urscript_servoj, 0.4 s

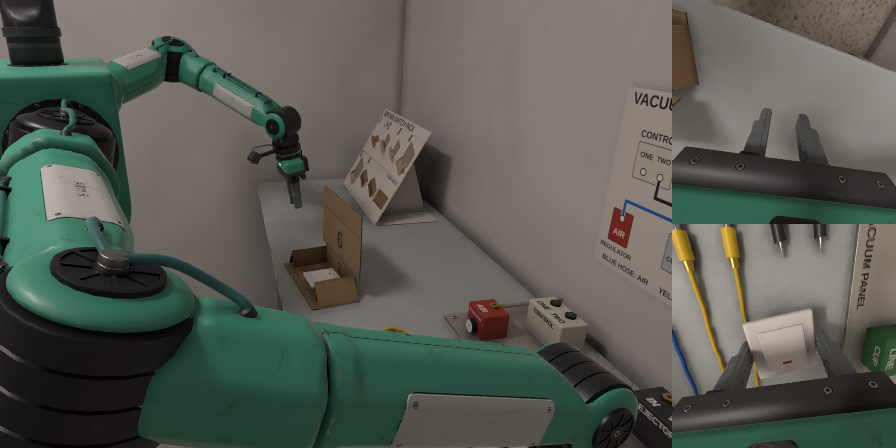R joints 76 89 -95 86 -89 62 -86, 476 -695 44, 15 -1 -99, 98 -12 15, 70. L joints 108 52 -123 111 87 -63 53, 566 278 105, 14 -1 -99, 9 100 0, 29. Torso joints 680. Base. Camera 117 -922 541, 40 84 -36, 91 -42 1
servoj([1.3193, 1.5605, -1.6498, 1.5026, -1.5527, 1.0901, -1.5065]) # right
rq_move(94) # right
servoj([1.8787, 0.9045, -2.1513, 1.9401, 1.5102, -1.1061, 0.9306]) # left
rq_move(188) # left
set_torso([0.680])
set_base([0.000, 0.000, 0.0000])

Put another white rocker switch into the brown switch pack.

servoj([1.3555, 1.5936, -1.5642, 1.6849, -1.6161, 1.2150, -1.3499]) # right
rq_move(108) # right
servoj([1.8783, 0.9040, -2.1512, 1.9389, 1.5109, -1.1059, 0.9297]) # left
set_base([0.000, 0.000, 0.0002])
